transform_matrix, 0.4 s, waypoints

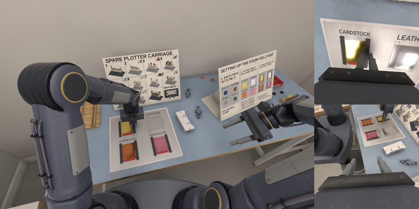R 294 -306 170, -1 73 -68, 100 0 -1, 65. L 452 102 21, -1 6 -100, 17 -98 -6, 12. Base. Head -3 50. Camera 49 -5 665, 64 -3 -77, -5 -100 0
right matrix: 0.006 1.000 -0.006 0.294 0.680 0.000 0.733 -0.306 0.733 -0.009 -0.680 0.170; gripper: 0.065
left matrix: 0.986 0.167 -0.007 0.452 0.167 -0.984 0.061 0.102 0.003 -0.061 -0.998 0.021; gripper: 0.012
base: 0.000 0.000 0.000
head: -0.054 0.871

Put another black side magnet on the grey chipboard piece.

left matrix: 0.986 0.167 -0.006 0.453 0.167 -0.984 0.061 0.103 0.005 -0.061 -0.998 0.016; gripper: 0.009
